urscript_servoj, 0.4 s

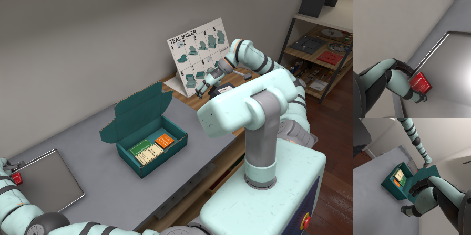R joints 50 82 4 121 141 -92 -3, 444 -235 1044, 28 9 -96, 17 98 14, 36, tips 12 15 104, 17 64 105, 4 64 105. L joints 83 56 -41 36 96 -72 5, 739 442 884, 0 2 -100, -99 12 0, 62, tips 13 -3 105, 17 -77 106, 4 -77 105. Torso joints 145. Base. Camera 23 332 1575, 52 -51 -68, -70 -71 0
servoj([0.8672, 1.4243, 0.0615, 2.1085, 2.4652, -1.5984, -0.0541]) # right
rq_move(141) # right
set_thumb([0.012, 0.015, 0.104]) # right
set_index([0.017, 0.064, 0.105]) # right
set_middle([0.004, 0.064, 0.105]) # right
servoj([1.4469, 0.9819, -0.7102, 0.6256, 1.6756, -1.2556, 0.0852]) # left
rq_move(60) # left
set_thumb([0.013, -0.003, 0.105]) # left
set_index([0.017, -0.077, 0.106]) # left
set_middle([0.004, -0.077, 0.105]) # left
set_torso([0.145])
set_base([0.000, 0.000, 0.0000])

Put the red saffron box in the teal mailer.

rq_move(140) # right
servoj([1.4371, 0.9665, -0.7057, 0.5992, 1.6699, -1.2316, 0.0568]) # left
set_thumb([0.013, -0.002, 0.105]) # left
